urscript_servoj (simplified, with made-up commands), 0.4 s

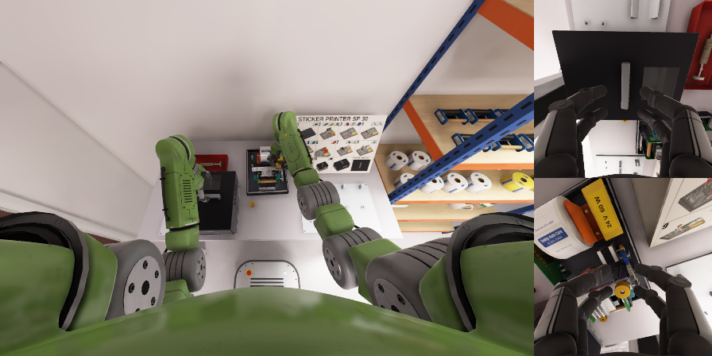R joints -15 22 33 43 139 121 -98, 593 -62 115, 0 1 -100, -32 -95 -1, 32, tips 18 -24 147, 18 24 147, -18 24 147, -18 -24 146. L joints 10 -37 79 72 118 151 -72, 408 253 188, 0 0 -100, 100 0 0, 46, tips 18 31 147, 18 -31 147, -18 -31 146, -18 31 147. Torso joints 847. Base. Head 0 60. Camera 100 1 827, 50 0 -87, 0 -100 0
right: servoj([-0.2558, 0.3819, 0.5796, 0.7472, 2.4254, 2.1092, -1.7137])
right: rq_move(190)
right: set_thumb([0.018, -0.024, 0.147])
right: set_index([0.018, 0.024, 0.147])
right: set_middle([-0.018, 0.024, 0.147])
right: set_ring([-0.018, -0.024, 0.146])
left: servoj([0.1664, -0.6535, 1.3809, 1.2628, 2.0537, 2.6287, -1.2500])
left: rq_move(162)
left: set_thumb([0.018, 0.031, 0.147])
left: set_index([0.018, -0.031, 0.147])
left: set_middle([-0.018, -0.031, 0.146])
left: set_ring([-0.018, 0.031, 0.147])
set_torso([0.847])
set_base([0.000, 0.000, 0.0000])
set_head([0.0016, 1.0478])

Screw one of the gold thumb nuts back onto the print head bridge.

right: servoj([-0.2688, 0.3824, 0.6054, 0.7078, 2.4349, 2.0871, -2.0049])
right: rq_move(191)
right: set_middle([-0.018, 0.023, 0.147])
left: rq_move(161)
left: set_thumb([0.018, 0.030, 0.147])
left: set_index([0.018, -0.031, 0.146])
left: set_middle([-0.018, -0.032, 0.146])
left: set_ring([-0.018, 0.032, 0.147])
set_base([0.000, 0.000, 0.0001])
